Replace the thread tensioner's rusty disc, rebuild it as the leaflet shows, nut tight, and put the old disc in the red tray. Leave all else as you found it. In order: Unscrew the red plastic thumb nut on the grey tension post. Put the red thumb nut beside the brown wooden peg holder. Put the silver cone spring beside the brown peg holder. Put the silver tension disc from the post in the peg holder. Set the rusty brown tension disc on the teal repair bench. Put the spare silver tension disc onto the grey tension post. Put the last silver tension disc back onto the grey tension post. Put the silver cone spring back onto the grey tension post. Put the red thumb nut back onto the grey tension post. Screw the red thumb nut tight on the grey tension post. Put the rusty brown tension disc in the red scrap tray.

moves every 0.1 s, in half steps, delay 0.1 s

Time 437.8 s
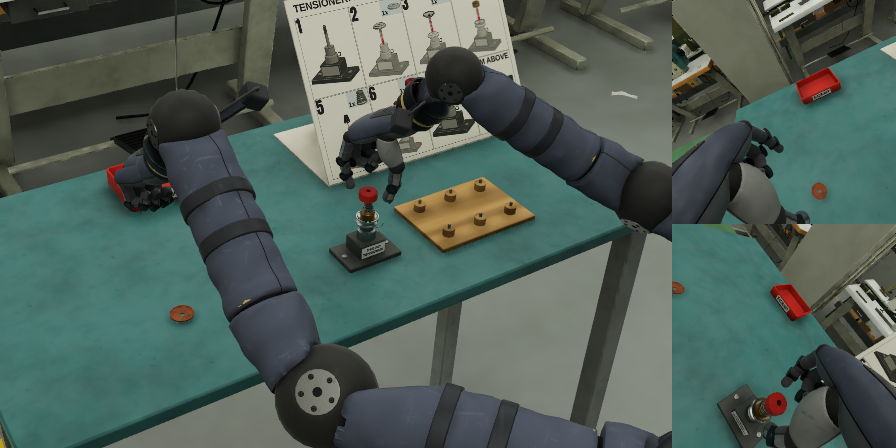C536 R516682534500600499415500553029t515516624i515577625m507543574r490540566l479539560e607671514 L455667492512599512566501425047t515495622i515409625m507457574r490460566l478461559e501657407

R514450499 L500516503500506503500t500495491i501510486
R534456498 L497518503498508501500t500498497i501501498
R554466497e536498532 L498518504497510503500t500495498i500500504m500500499r500499499l501500499
R570480498e558500546 L499520506498510504500t500500501i500499499m499500500r500500501l501500500
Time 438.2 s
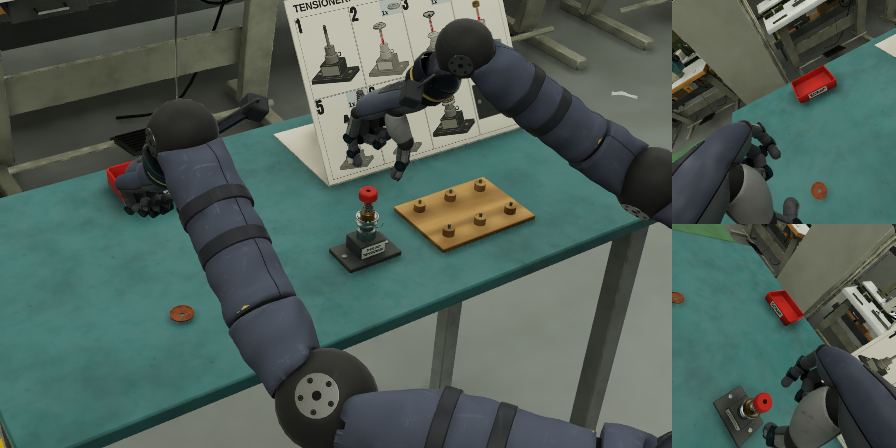C536 R519672533500600499415500553029t515516624i515577625m507543574r490540566l479539560e608667515 L455671493512599510562501422031t516485608i516422610m507457574r490460566l478461559e501659407

R580490494500502500500e571504550 L499522506498510504500t500498500i500504495m500500499r500500499l500500499
R587498494499504498500e572512545 L498524504498510504500t500498500i500505495m500500497r500500497l500500498
R592500496499504498500 L498526504498512504500i500503498
R593498494 L498526504498512504500m500500497r500500497l501499497
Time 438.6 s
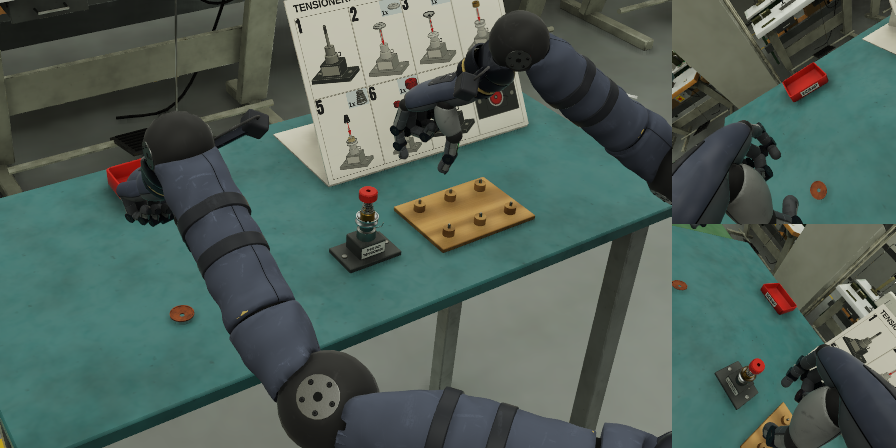C536 R536669532499600500416499555029t515516624i515577625m507543574r490540566l479539560e622668525 L454675494509599508556501417027t516482608i516424609m506456572r490460564l479461558e501661408

R593498492499502498500e569512529 L499528506498512504500t500501498i500498499m500500503r500500502l500500502
R593496492499504498500e586488533 L499528506498512504500r500500502l500500502
R593494492499504498500e599468533 L498528507497512505500t500502499l500501502
R595492493499504498500e601464527 L498528507497512505500t500501500r500500502l500500502
